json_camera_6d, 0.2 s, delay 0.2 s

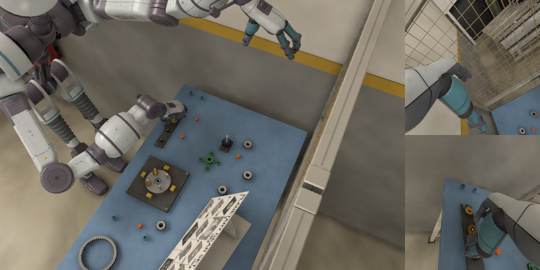R -131 -69 1762, 1 53 85, 83 -48 29, 20, tips 24 29 134, 25 86 135, 9 54 92. L 195 -260 1108, 16 45 88, -90 -30 32, 119, tips 21 14 152, 30 -130 154, 6 -130 154. Camera 1458, -1 -54 -84
{"right": {"position": [-0.131, -0.069, 1.762], "rotation": [-0.561, -0.699, 0.444, 0.828, -0.482, 0.288], "gripper": 0.020, "thumb": [0.024, 0.029, 0.134], "index": [0.025, 0.086, 0.135], "middle": [0.009, 0.054, 0.092]}, "left": {"position": [0.195, -0.260, 1.108], "rotation": [-0.406, 0.842, -0.354, -0.899, -0.299, 0.321], "gripper": 0.119, "thumb": [0.021, 0.014, 0.152], "index": [0.030, -0.130, 0.154], "middle": [0.006, -0.130, 0.154]}}

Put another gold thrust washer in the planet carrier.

{"right": {"position": [-0.131, -0.067, 1.764], "rotation": [-0.560, -0.698, 0.445, 0.828, -0.482, 0.287], "gripper": 0.013, "thumb": [0.024, 0.033, 0.134], "index": [0.027, 0.078, 0.135], "middle": [0.009, 0.054, 0.092]}, "left": {"position": [0.195, -0.260, 1.107], "rotation": [-0.406, 0.842, -0.354, -0.899, -0.299, 0.321], "gripper": 0.119, "thumb": [0.021, 0.014, 0.152], "index": [0.030, -0.130, 0.154], "middle": [0.006, -0.130, 0.154]}}
